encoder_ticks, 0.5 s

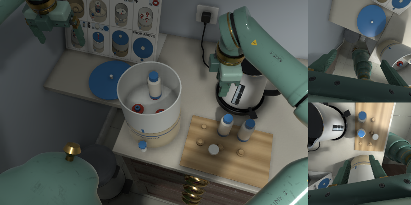R joints 133 44 -116 90 -100 111 -93, 497 -272 288, 1 0 -100, -99 -13 -1, 46. L joints 123 23 -96 59 160 -135 88, 560 189 353, 0 0 -100, 0 -100 0, 110. Torso joints 359. Camera 60 -184 919, 49 12 -86, 14 -99 -6
3565,2545,725,3070,910,3310,989,46,3445,2304,951,2715,3866,513,3048,110,359

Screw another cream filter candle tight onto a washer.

3588,2600,685,3087,898,3311,688,45,3445,2304,951,2715,3865,513,3048,110,359
